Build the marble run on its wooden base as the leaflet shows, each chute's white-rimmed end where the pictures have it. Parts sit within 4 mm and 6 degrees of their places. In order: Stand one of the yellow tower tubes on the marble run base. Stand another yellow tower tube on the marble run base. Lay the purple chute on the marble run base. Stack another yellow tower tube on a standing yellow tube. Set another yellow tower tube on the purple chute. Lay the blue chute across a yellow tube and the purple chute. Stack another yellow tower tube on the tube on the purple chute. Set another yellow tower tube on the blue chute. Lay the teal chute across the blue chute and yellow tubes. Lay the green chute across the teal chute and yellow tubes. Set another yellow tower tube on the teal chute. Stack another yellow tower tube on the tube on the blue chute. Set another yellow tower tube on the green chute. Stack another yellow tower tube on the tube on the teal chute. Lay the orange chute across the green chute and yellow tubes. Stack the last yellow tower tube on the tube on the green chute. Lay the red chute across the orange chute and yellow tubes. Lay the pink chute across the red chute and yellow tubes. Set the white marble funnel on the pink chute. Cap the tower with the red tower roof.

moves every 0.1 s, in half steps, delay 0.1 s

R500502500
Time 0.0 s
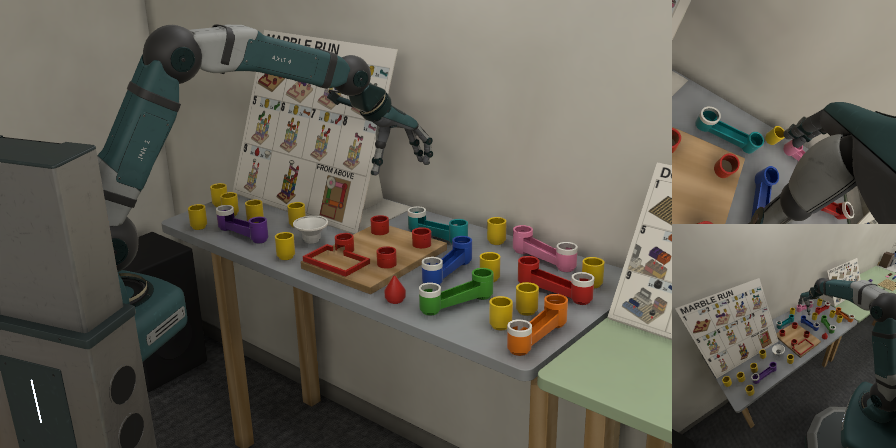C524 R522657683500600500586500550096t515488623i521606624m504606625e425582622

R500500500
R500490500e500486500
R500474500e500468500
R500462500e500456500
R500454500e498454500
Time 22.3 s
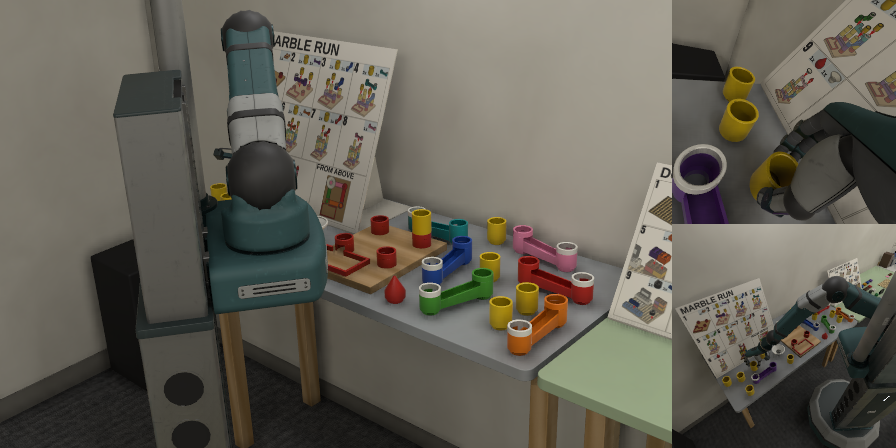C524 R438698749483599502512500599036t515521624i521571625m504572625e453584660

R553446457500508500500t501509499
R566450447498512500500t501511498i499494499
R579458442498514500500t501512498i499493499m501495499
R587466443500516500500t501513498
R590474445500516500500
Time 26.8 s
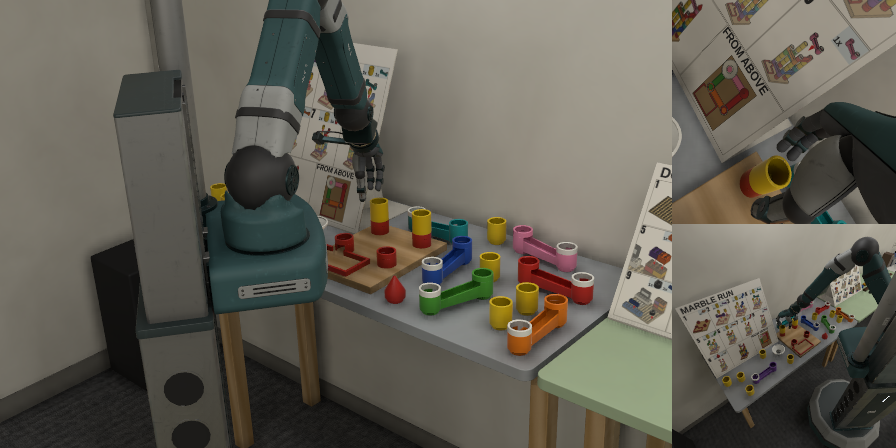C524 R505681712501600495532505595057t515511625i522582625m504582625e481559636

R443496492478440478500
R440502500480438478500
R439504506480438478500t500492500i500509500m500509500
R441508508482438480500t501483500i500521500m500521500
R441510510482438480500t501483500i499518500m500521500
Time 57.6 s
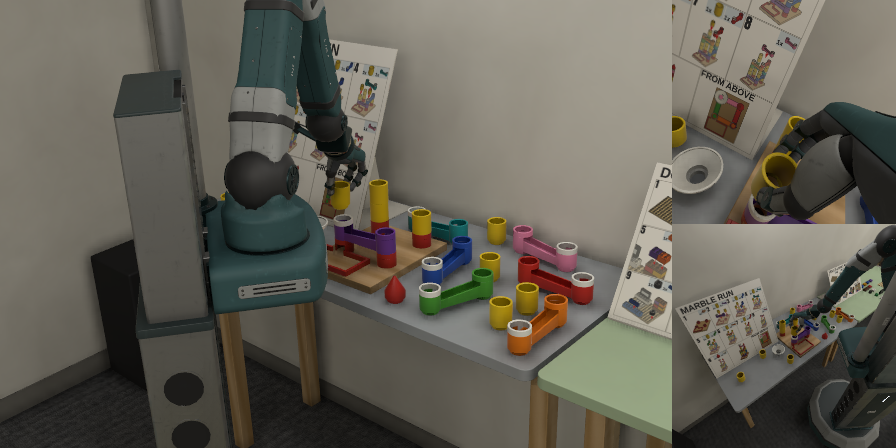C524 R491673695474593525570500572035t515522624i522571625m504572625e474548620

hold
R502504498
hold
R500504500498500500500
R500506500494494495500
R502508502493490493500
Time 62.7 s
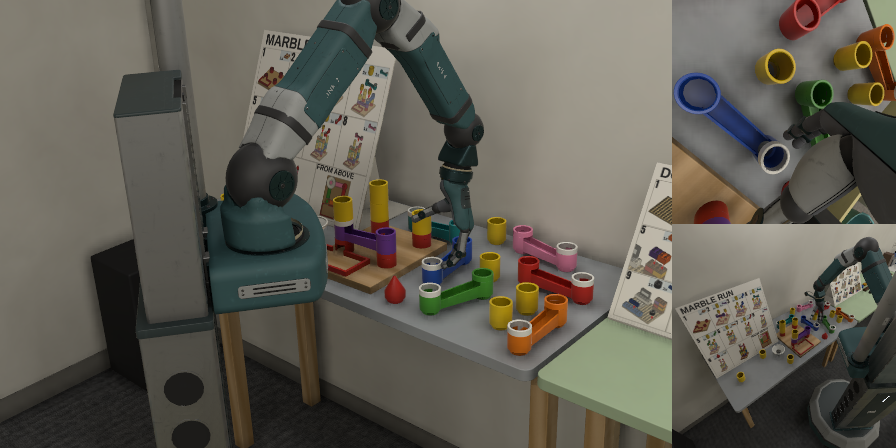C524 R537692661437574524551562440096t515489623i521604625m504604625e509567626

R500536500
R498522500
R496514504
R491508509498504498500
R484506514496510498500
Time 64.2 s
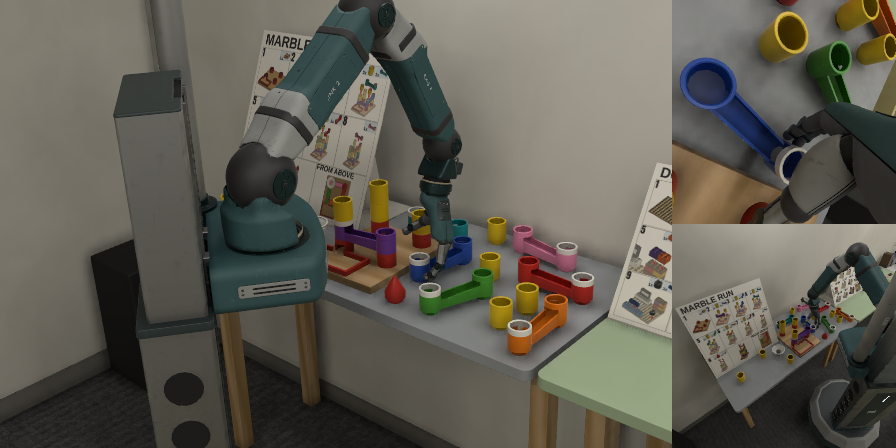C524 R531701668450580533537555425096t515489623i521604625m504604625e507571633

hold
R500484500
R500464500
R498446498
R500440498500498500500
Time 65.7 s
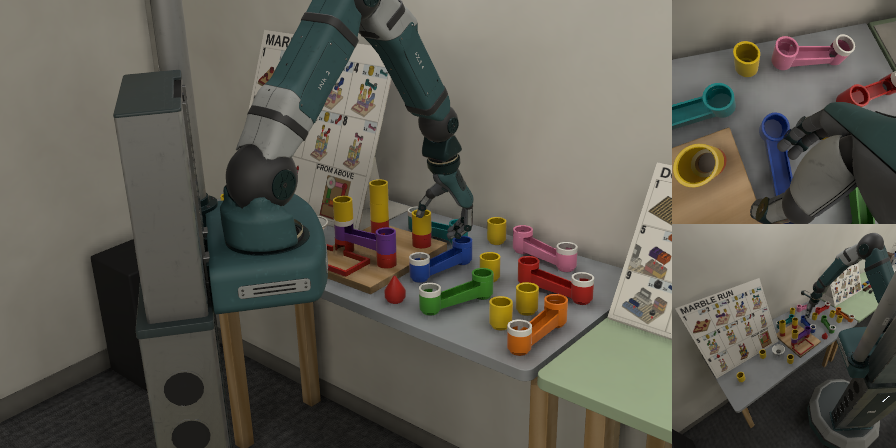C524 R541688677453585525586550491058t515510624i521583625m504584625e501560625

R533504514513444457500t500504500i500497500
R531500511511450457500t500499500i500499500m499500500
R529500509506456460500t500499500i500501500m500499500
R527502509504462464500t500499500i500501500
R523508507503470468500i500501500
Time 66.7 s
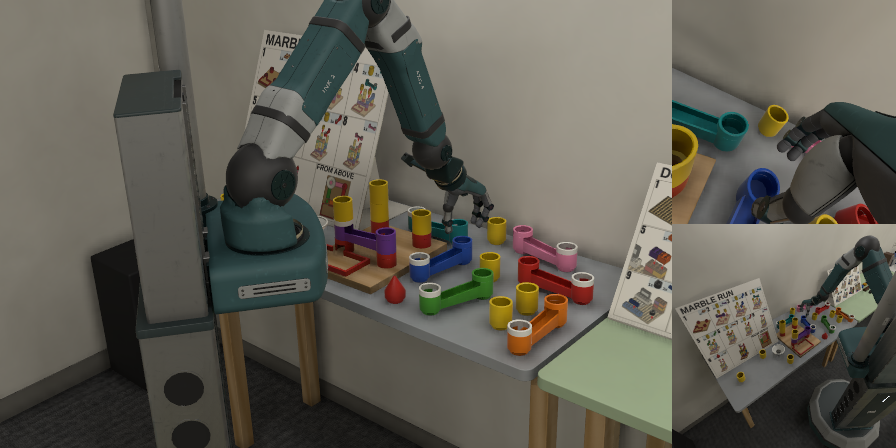C524 R554692681491599514586501551056t515511624i521582625m504583625e505564626

hold
hold
R500518500
R500534498
R500540498
R500536500t500504500i500496500m500496500
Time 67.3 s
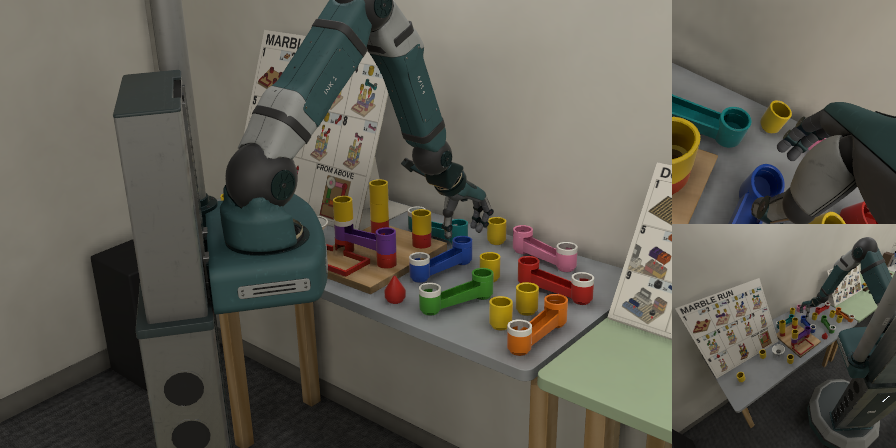C524 R554695681491599514586501551056t515511624i521582625m504583625e507566628

R500524500t500506500m500498500
R500516500t500504500i500496500m500496500
R500510500t500502500i500496500m500496500
Rt500506499i500495499
R498506500t500504500i500495500m500496500
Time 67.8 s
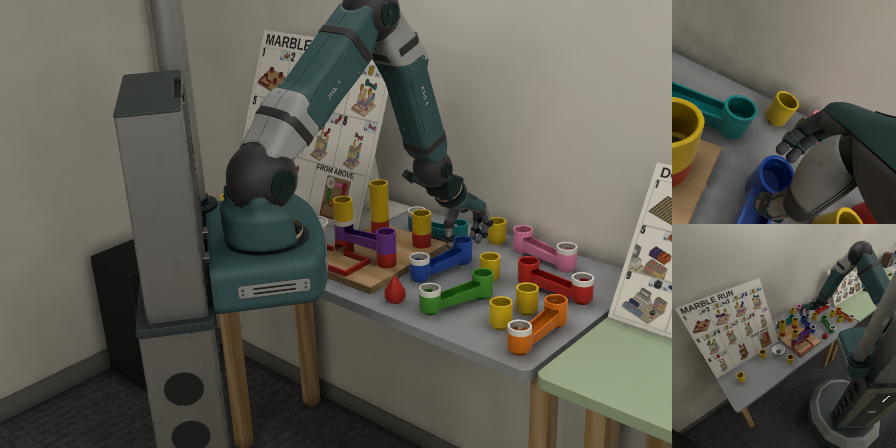C524 R554701681491599514586501551047t515516624i521578625m504579625e509570630

Rt500504500i500495500m500495500
Rt500503500m500495500
Rt500504500i500501500m500495500
Rt500506499i500496499m500499499
Rt501514497i500491498m500497499
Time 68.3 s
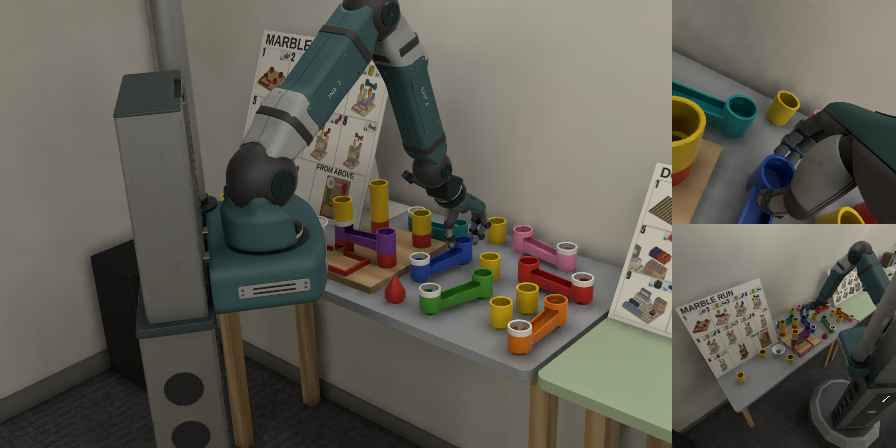C524 R554701681491599515586501551037t515521624i521573625m504572625e509570630

R500502500t501513498
R500486500500500498500t501511498
R498466502t501512498
R489442507500496498500t501514497i499489498m500494499
R478424516500494500500t501515497
R465414524500490500500i499488498
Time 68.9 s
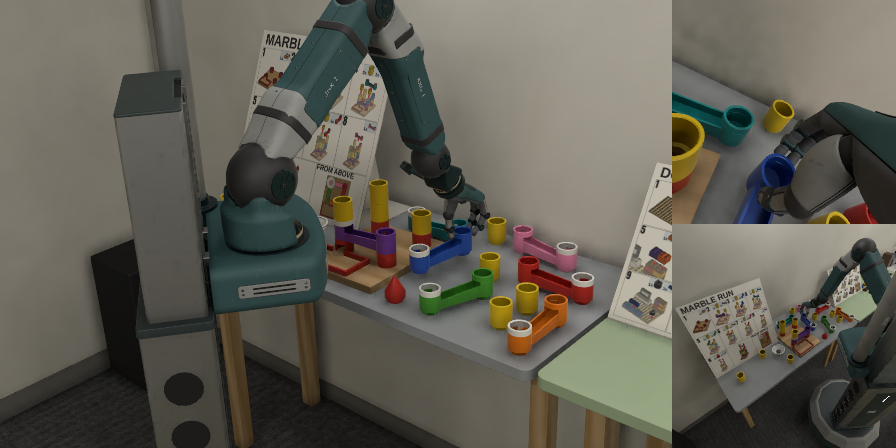C524 R553693682492599515585499552035t515522624i521572625m504572625e505565627

R456414534498486498500t502517496
R449422541498484500500t502518496i500488497
R447432547498484502500m501495498
R449450543498486502500t502517496
R456470538498488504500t501516497i499489498
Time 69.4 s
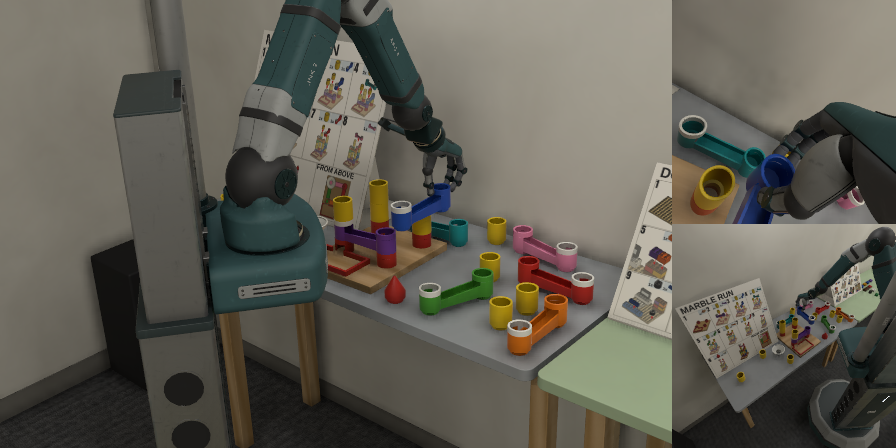C524 R542671690491599513579499562035t515522624i521571625m504571625e491553620

R467502529
R476530522500496502500
R487538513500498502500
R493532505t502515497i500490498m500496499
R496520500t502514497i500491498
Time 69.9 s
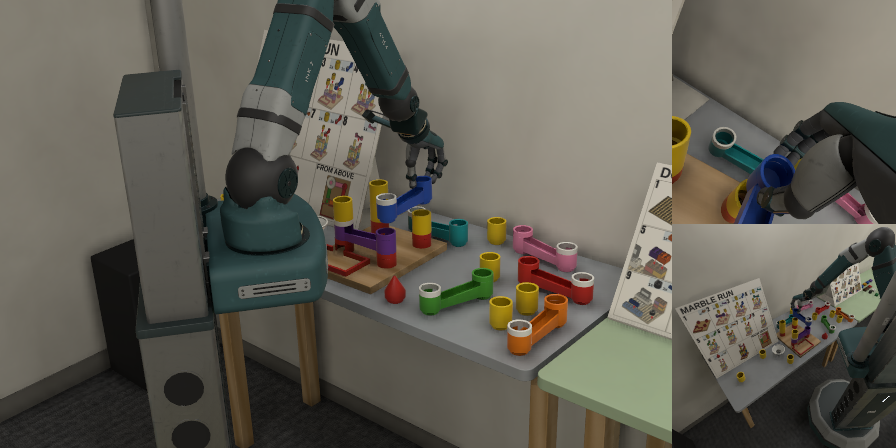C524 R534672697488599511574502567035t515521624i521571625m504571625e489553623

Rt502513497m500497499
Ri499492498
Rt501512497
R500504500t501513497i499491498
R500510498t502515497i499490498m500496499
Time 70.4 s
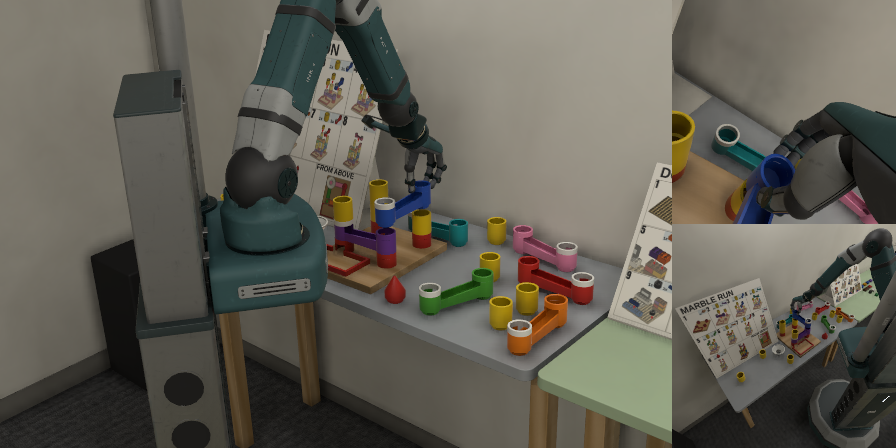C524 R534674697488599511574502567035t515521624i521572625m504571625e489554624

R498516496t502518496i500488498m500495499
R498522496
R500524498i500488497
R500522500
R500516500t501512498i499491498m500496499
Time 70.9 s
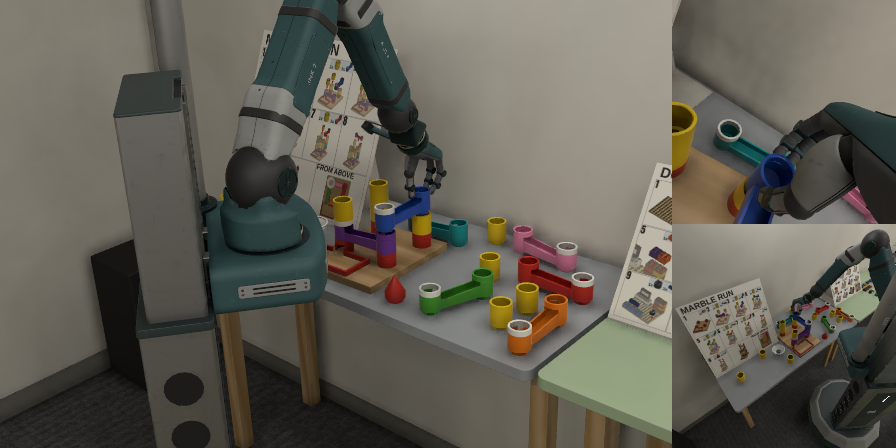C524 R534677696488599511575502567035t515522624i522572626m504571625e490555626

R500512500t500504500i500497500m500499500
R500508498t500499500i500501500m500501500
R500506500t500497500i500504500m500504500
Rt500496500i500505500m500506500
R500504500t500490500i500512500m500510500
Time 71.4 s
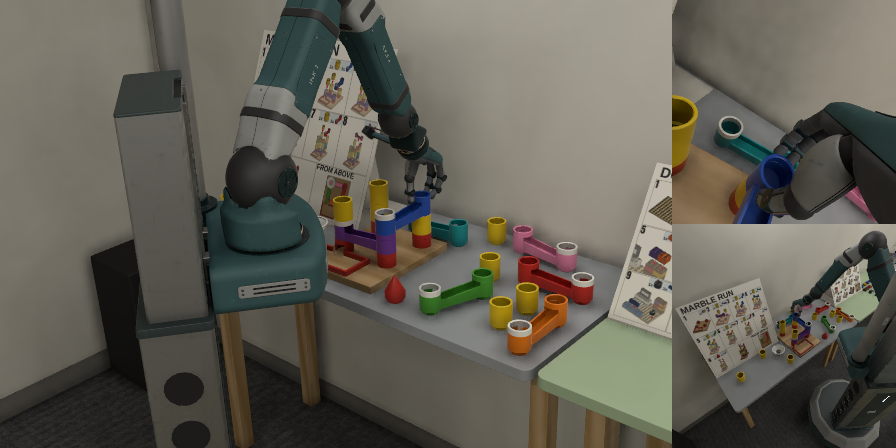C524 R534680696488599511575502567039t515519625i522573626m504573625e491557627

Rt500492500i500508500
Rt500495500
hold
R502496498
R505480494500502500500
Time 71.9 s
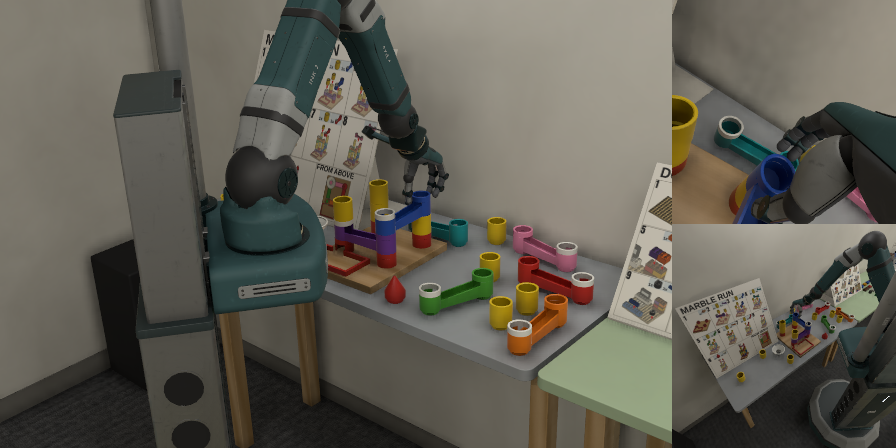C524 R534680696488599511575502567057t515511625i522583626m504583625e491557627

R510474485500504500500
R517482470500508500500
R527500451500512500500
R539516432500516500500
R547524418500520500500
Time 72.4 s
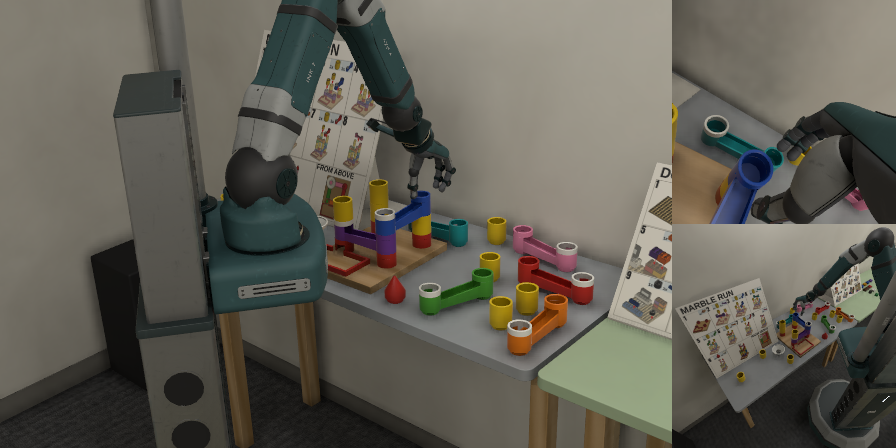C524 R538675690488599512578502562057t515511625i522583626m504583625e491553621

R554526409500522498500
R559526404500524498500
R559526400500526498500i499499500
R561528400500526500500
R561528402500526500500
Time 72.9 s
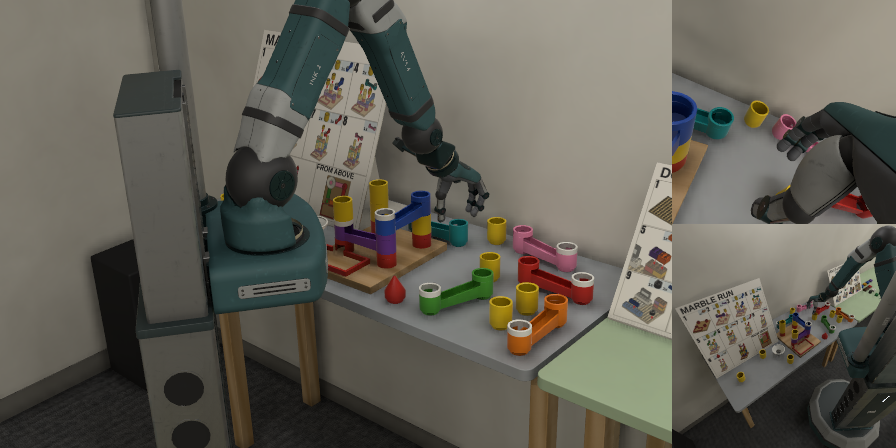C524 R551680667492599515589501545057t515511625i521583626m504583625e497553615

R561530402500526498500
R559530402500526498500
R557530401500526500500
R555528403498524500500
R550526411498522498500
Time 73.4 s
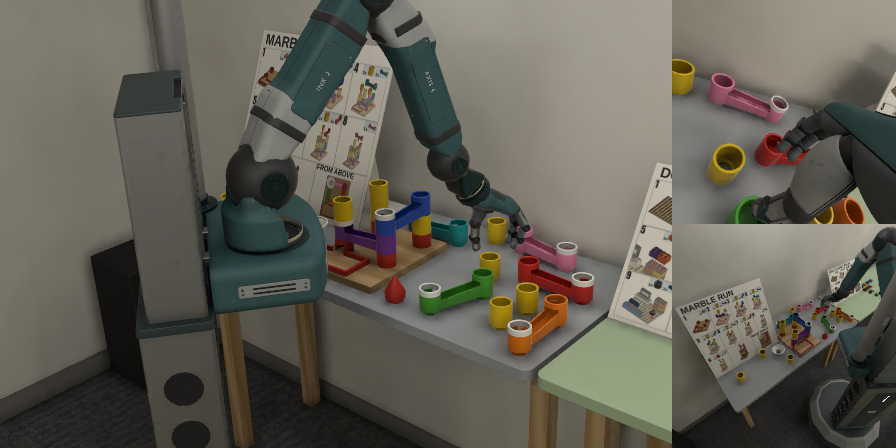C524 R566687643496598517598500522056t515511625i521582626m504583625e508557608

R542522424500520498500
R535518439500516500500
R527514455498510500500
R517510470498506500500
R508508485
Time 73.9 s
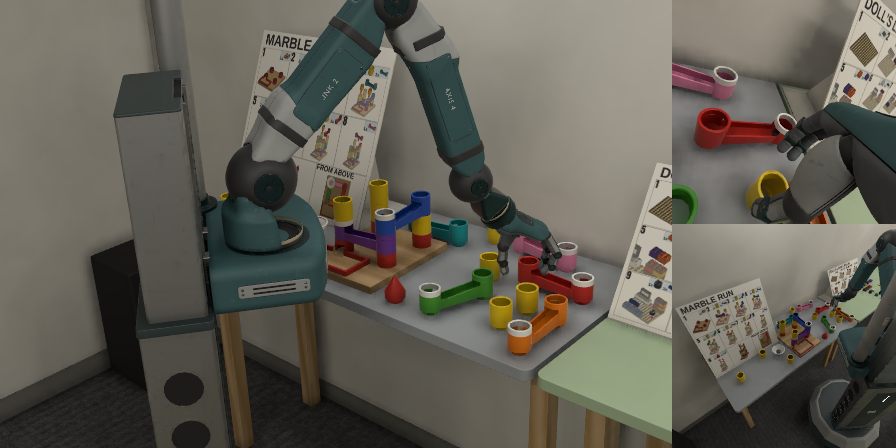C524 R577692626499598517600500506056t515511625i521582626m504583625e515560601

hold
R500504498
hold
R500510498
R498528498
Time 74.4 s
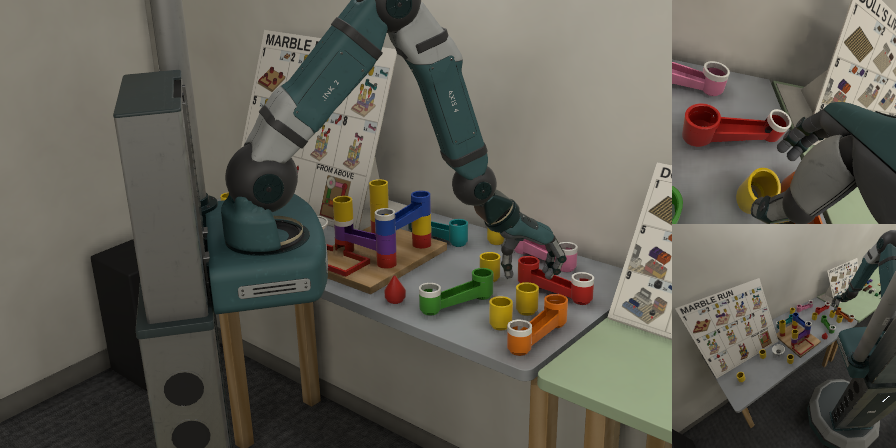C524 R578692624499599517600500505056t515511625i521582626m504583625e516561600

R498542498
R500544498
R500538500t500501500i500499500m500499500
R500528500t500506500i500496500m500498500
R500516500t500509500i500491500m500490500
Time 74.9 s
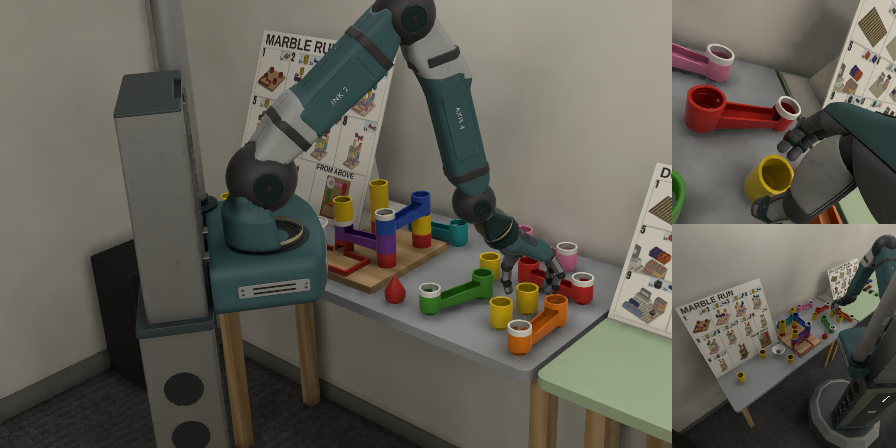C524 R578701624499599517600500505056t515511625i521582626m504582625e521566602

R498508500t500512500i500489500m500488500
R498506500t500504500i500497500m500498500
R500508500t500501500i500496500m500497500
Rt500502499
Rt501507499i500493499m500495499
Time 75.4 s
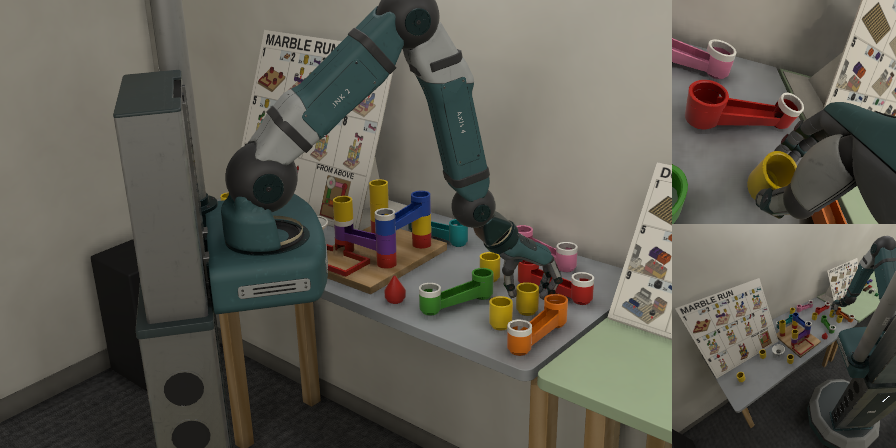C524 R577702624499599517600500505039t515520625i521573626m504574626e523568602

Rt501511498i500492498m500496499
hold
Rt501512498i500492498m500496499
R500494502
R497476506t501512498m500495499
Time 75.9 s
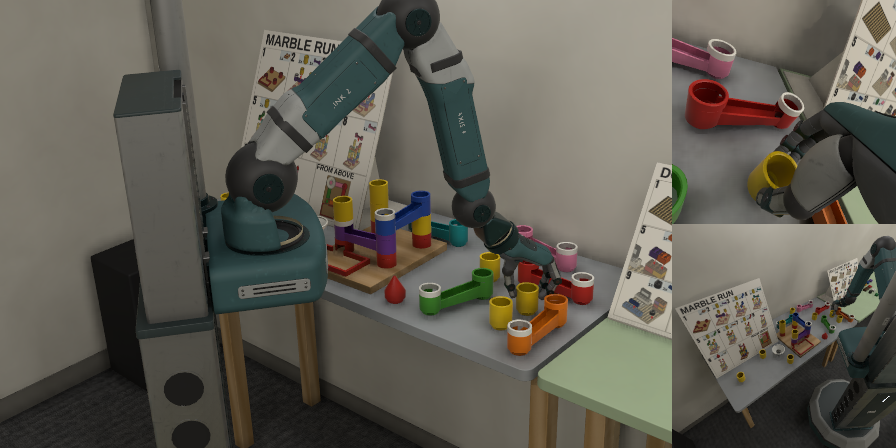C524 R577702624499599517600500505035t515521624i521571625m504571625e523568602

R488458515500496500500t500513498
R475444531500490500500i500492498
R461440548500486502500t501513497
R445444563500482504500
R436448570500478504500
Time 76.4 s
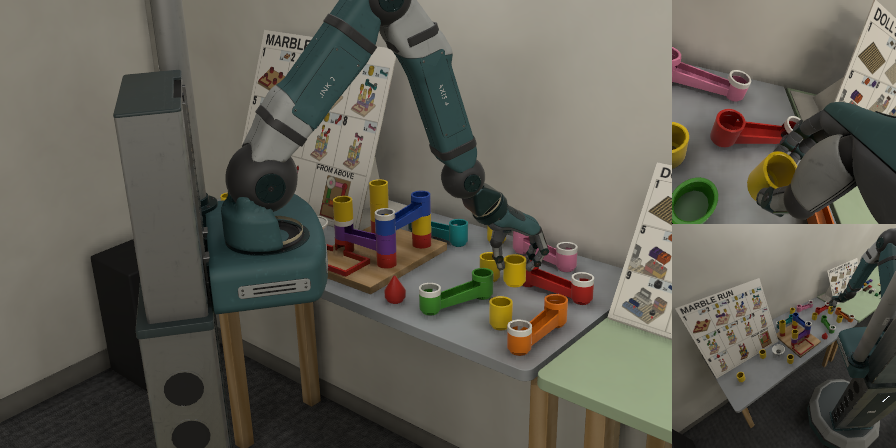C524 R571689631497599517599501513035t515521624i522571625m504571625e512559603

R430452569500478502500
R426456569500476502500
R422456568500476502500
R422456570500476502500
R420458572500474502500
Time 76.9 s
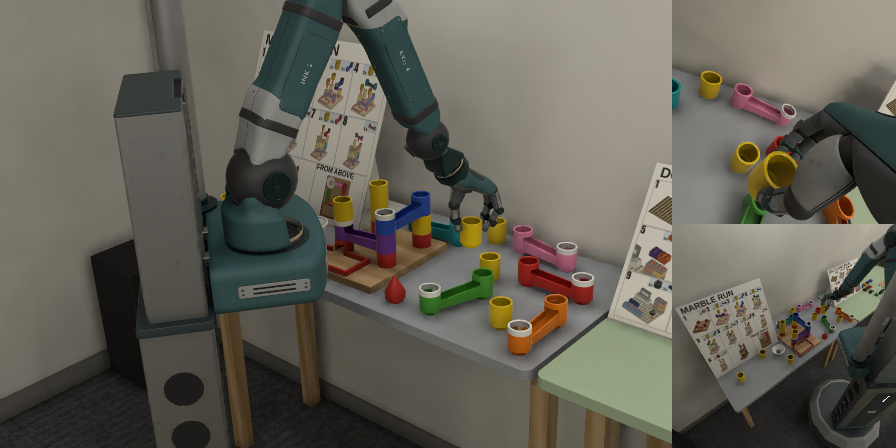C524 R552675648493599514594502533035t515521624i522571625m504571625e494548604

R418460574502472500500
R416460574502472498500
R414464573502472500500
R416472575502472500500
R413478577502472500500
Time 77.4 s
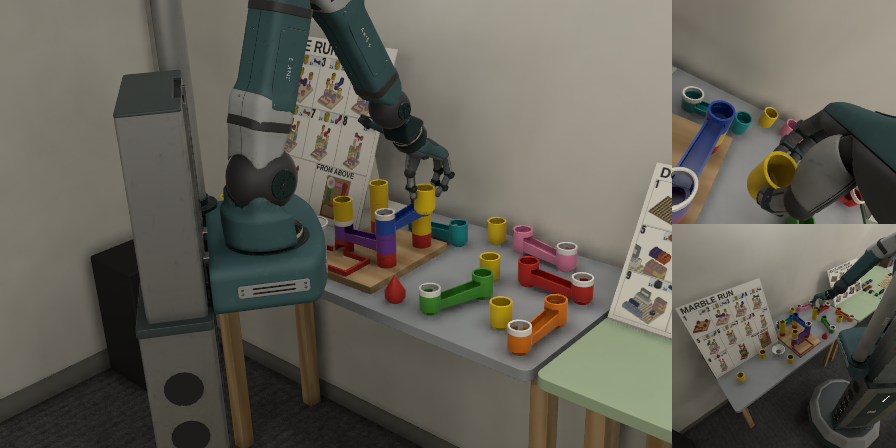C524 R531664665490599513583501556035t515521624i522571625m504571625e478543602

R409480579502470500500
R405484576502470500500
R404488572502470502500
R406494568502472502500
R411500563502474502500
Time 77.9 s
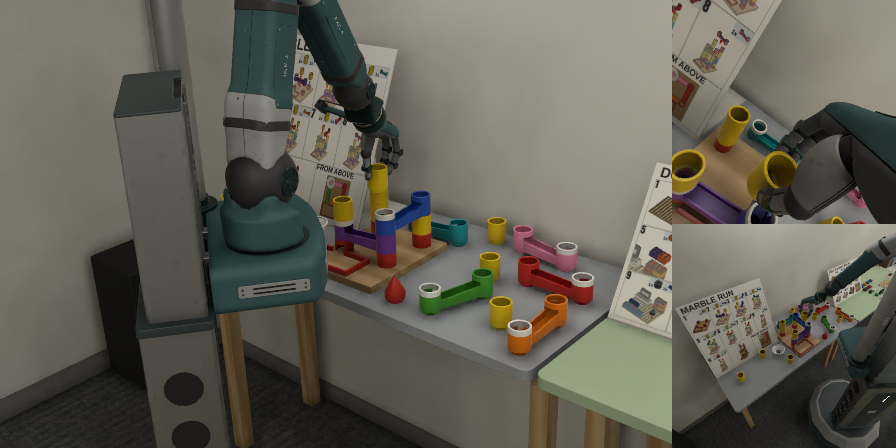C524 R508659683487599510565501576035t515521624i522571625m504571625e471542602

R422510552502478502500
R437524542502484502500
R455534529502488502500
R472536515
R485530506
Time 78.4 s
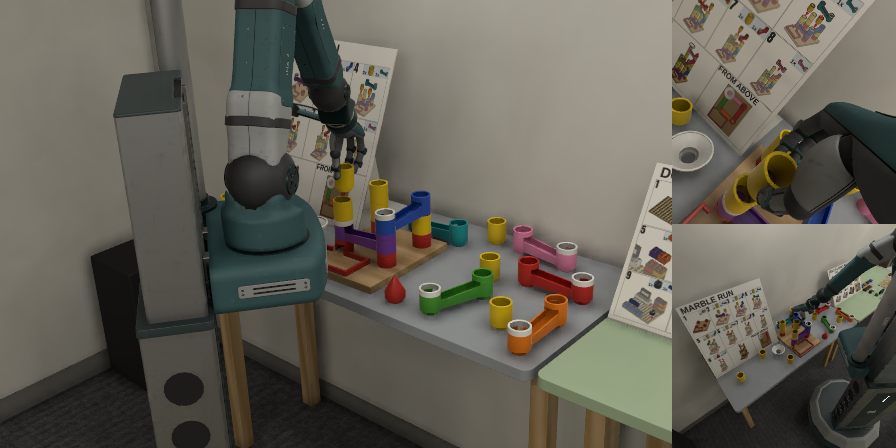C524 R493663694486599508553500585035t515521624i522571625m504571625e470543609

R494518501500498500500
hold
hold
R500506504498496498500
R499508506496492496500
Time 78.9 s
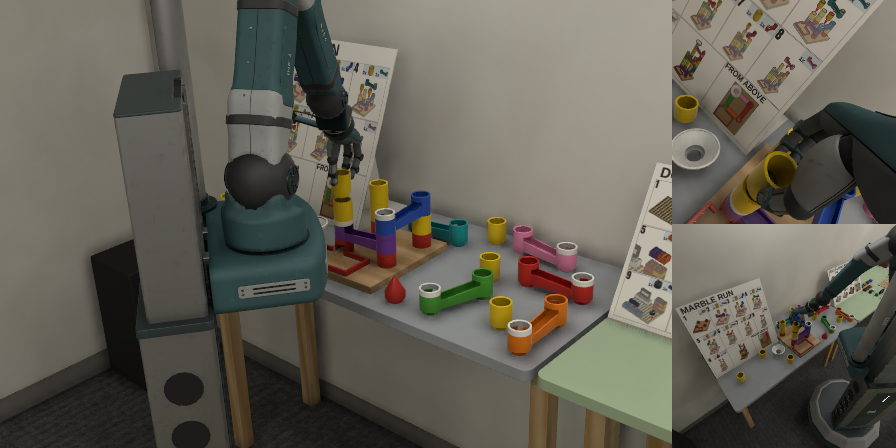C524 R492666694486599508551500586035t515521624i522571625m504571625e471545613

R500510504496494498500
R500512502
R500514500500498500500
R500516500
R500518500
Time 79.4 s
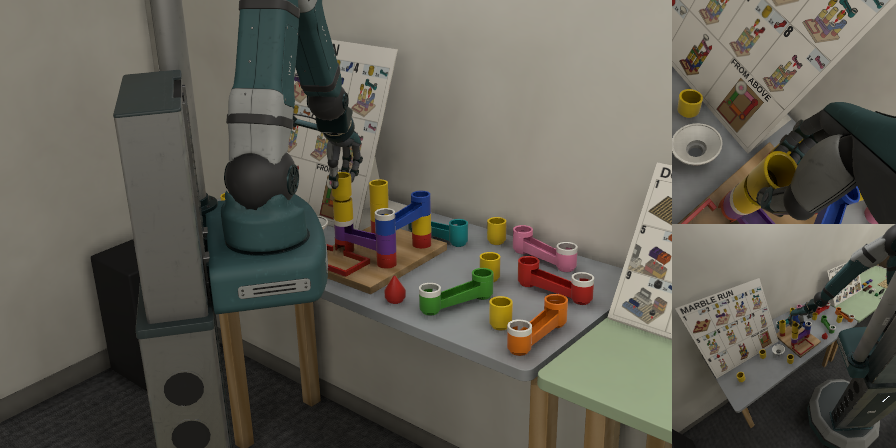C524 R492668695487599506548501588035t515521624i522571625m504571625e471545615

R500518500500500500500t501510498i499494499m501496499
R500512500t500503500i500498500m500499500
R500508500t500499500i500501500m500501500
Rt500497500i500503500m500503500
Rt500495500i500505500m500505500
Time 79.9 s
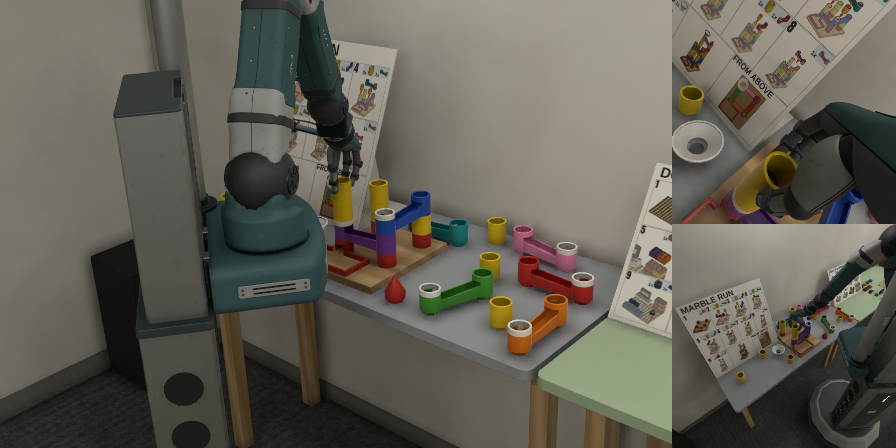C524 R492670695487599505548501588037t515520624i522571625m504572626e472546617

Rt500490500i500511500m500511500
Rt500493500i500509500m500509500
hold
Ri499501500m500501500
R502496498
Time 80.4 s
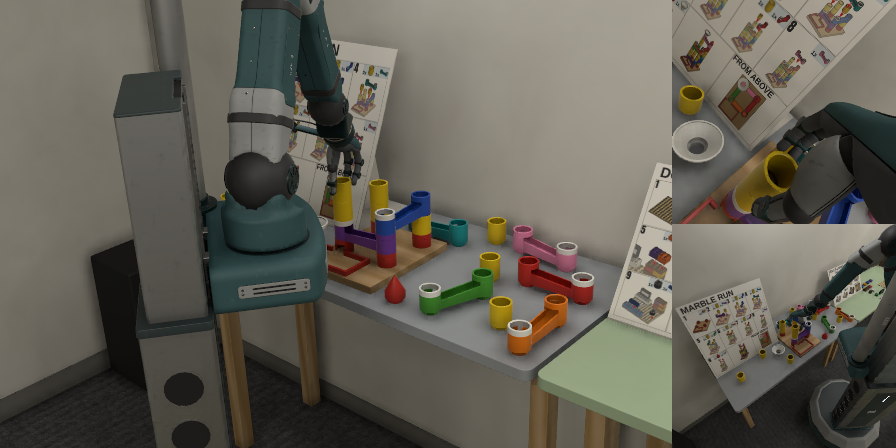C524 R492670695487599505548501588056t515511624i522582625m504583626e472547617

R506482497500502500500
R513474489500504500500
R524476478498508502500
R540488466496512502500
R553504453496518502500
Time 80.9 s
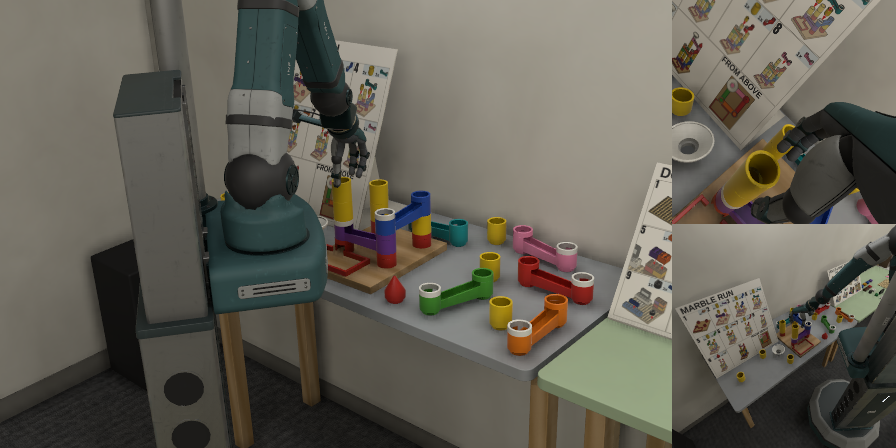C524 R495665692487599505552502585056t515511624i521582625m504582626e471544612

R565516440496522504500
R570520429496526504500
R573522421496528502500
R575520417498528500500
R575522417500530500500
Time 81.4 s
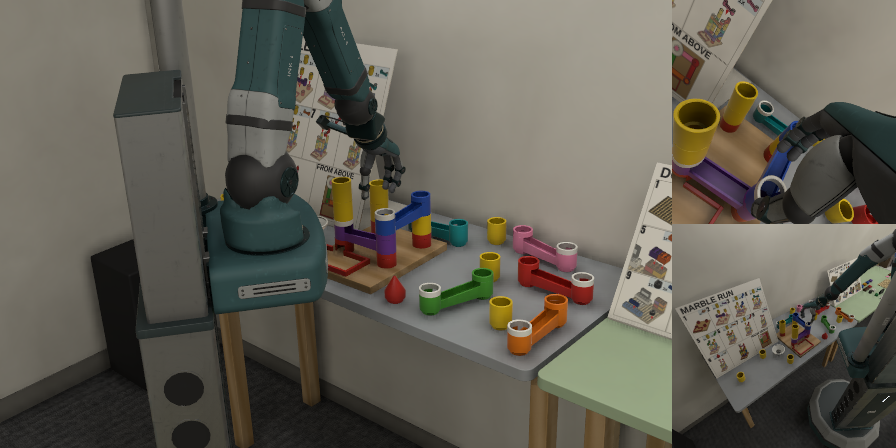C524 R512668675486599505569506572056t515511624i521582625m504582626e475543607

R574526413500530500500
R574530413498530500500
R574532413498532500500
R572534413500532500500
R570536413500532498500
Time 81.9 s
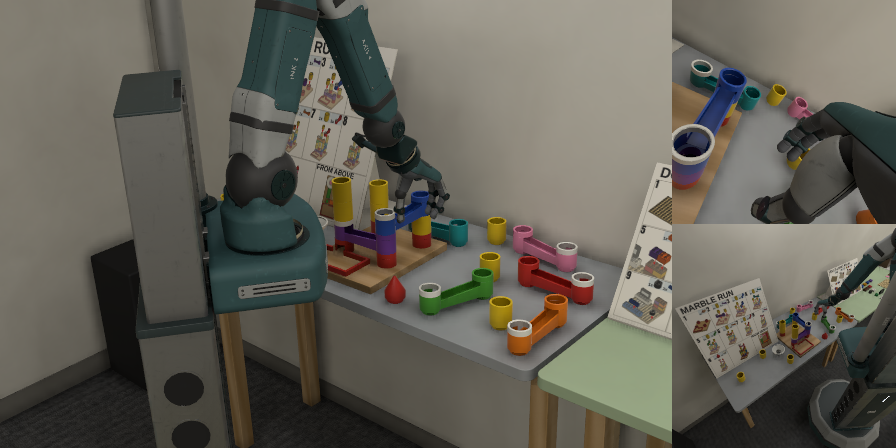C524 R530674655487599509587507550056t515511624i521582625m504582626e481544604

R568538413500532498500
R566538412500530496500
R564536410501530494500
R564536410503530494500
R561536414503530494500
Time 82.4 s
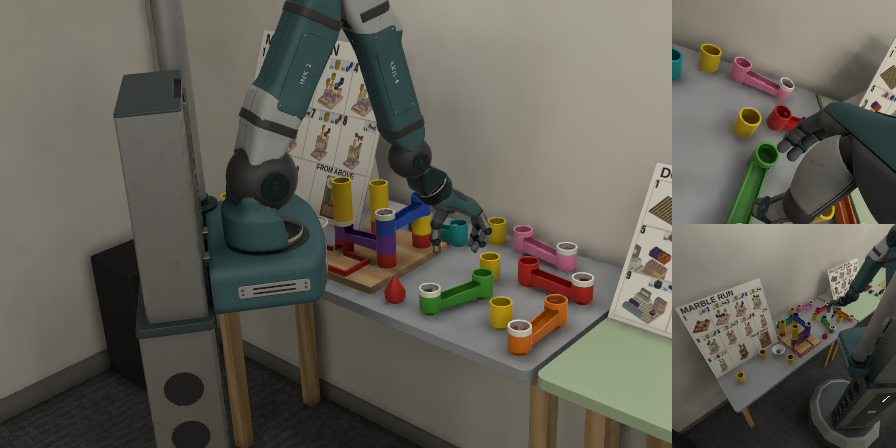C524 R547683634492599514597505524056t515511624i521582625m504582626e494548602

R559536418502528496500
R552534423500524496500
R541528434501520494500
R530522447500516496500
R524518460500510496500
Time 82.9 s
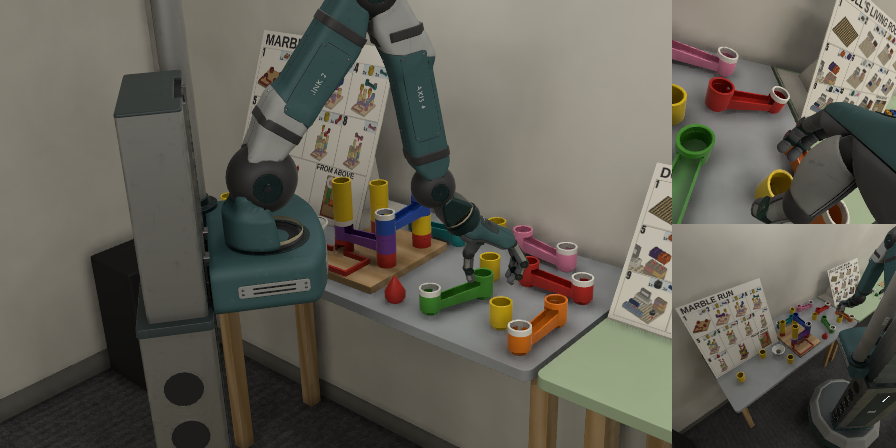C524 R560690616499598517600501502056t515511624i521582625m504582626e508554597

R517512474498506498500
R508508485
hold
hold
hold
R502520500
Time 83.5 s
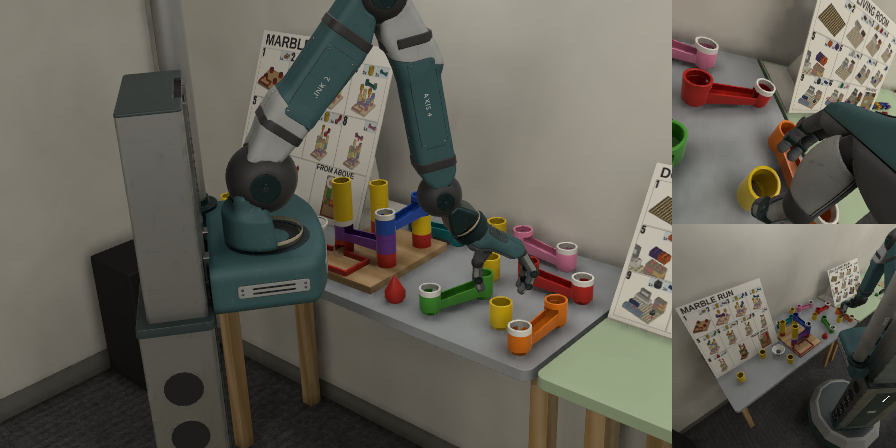C524 R563692612500599517600500498056t515511624i521582625m504582626e511556595

R504536500
R504544500
R502542500t500501500
R500532500t500505500i500497500m500498500
R500520500i500495500m500495500
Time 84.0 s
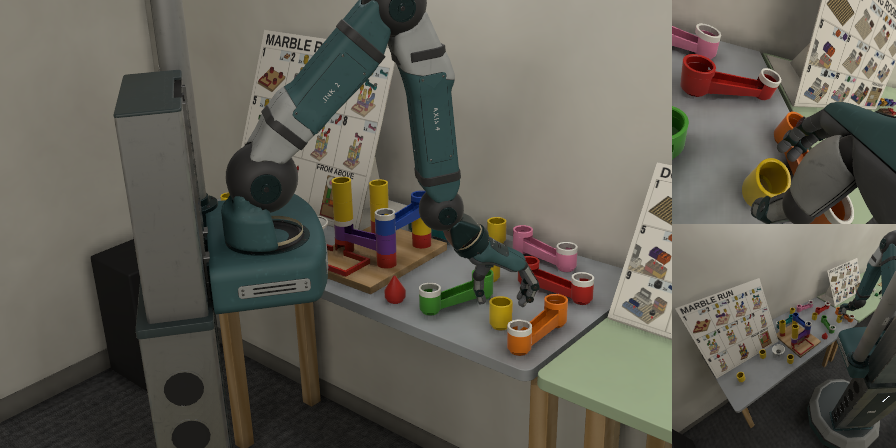C524 R563699612500599517600500498056t515511624i521582625m504582626e518562597

R500512500i500495500m500494500
R500508500t500505500m500498500
R502506500i500496500m500495500
R502506500t500504500i500495500m500495500
R500506500t500504500i500495500m500494500
